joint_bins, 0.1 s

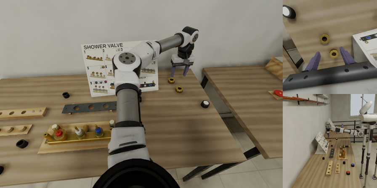R joints -7 102 94 66 77 91 121, 807 -286 114, -1 0 -100, 0 100 0, 64. Torso joints 594. Base. Head -6 47. Camera 249 -8 565, 68 -7 -73, -10 -100 0

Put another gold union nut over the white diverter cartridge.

137 124 130 105 130 128 142 148 128 128 128 128 128 128
